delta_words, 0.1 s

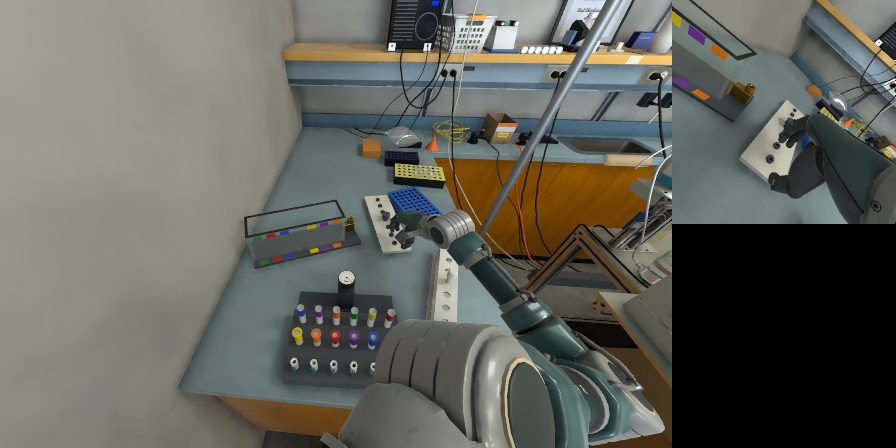R 193 533 517, -7 97 22, -26 -23 94, 48, tips 15 16 124, 23 78 125, 6 79 125, -10 40 66, -22 39 59. Base. Head -52 43. Camera 596, 0 68 73, 100 0 0

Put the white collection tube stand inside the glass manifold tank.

R left 1 up 22 tipaway 0 open 1t500500500i500500500m500500500r500500500l500500500 B500500500
